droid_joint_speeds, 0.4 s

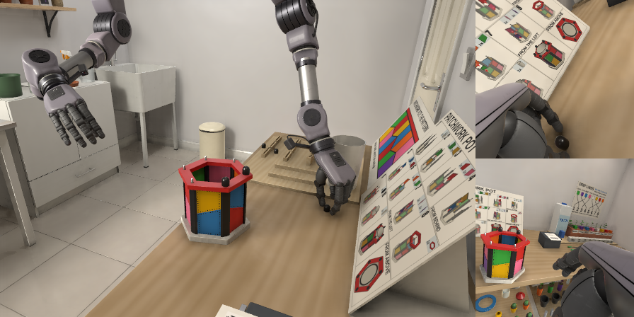R joints -7 -5 76 -124 63 111, 349 12 182, -16 43 -89, 63 73 24, 96, tips 15 -12 123, 26 105 124, 5 106 125, -16 106 122, -40 102 103. L joints -26 25 48 -66 -13 134, 151 550 16, 0 0 -100, -57 -82 0, 14, tips 14 -26 124, 22 -67 126, 5 -43 75, -11 -40 66, -27 -37 59. Torso joints 732. Base. Camera 865 594 426, -85 -35 -39, -39 92 2

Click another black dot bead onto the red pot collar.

[0.00, 0.00, 0.00, 0.00, 0.00, 0.00, 0.00, 0.000, 0.000, 0.000, 0.000, 0.000, 0.000, 0.000, 0.000, 0.000, 0.000, 0.000, 0.000, 0.000, 0.000, 0.000, 0.00, 0.00, 0.00, 0.00, 0.00, 0.00, 0.97, 0.000, -0.014, 0.000, 0.000, 0.020, 0.000, 0.000, 0.000, 0.000, 0.000, 0.000, 0.000, 0.000, 0.000, 0.000, 0.000, 0.000, 0.000, 0.000]
